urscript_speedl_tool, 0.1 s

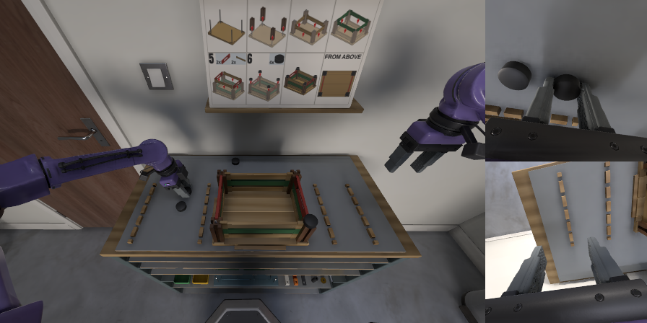R 423 339 307, 0 100 0, -100 0 1, 59. L -216 567 387, 26 97 0, 1 0 100, 35. Base. Camera 592, 0 72 69, 100 0 0

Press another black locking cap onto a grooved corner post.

speedl(in_tool([0.000, 0.000, 0.000, 0.00, 0.00, 0.00]), a=5) # right
rq_move(94) # right
speedl(in_tool([0.000, 0.000, 0.000, 0.00, 0.00, 0.00]), a=5) # left
rq_move(255) # left
set_base([0.000, 0.000, 0.00])
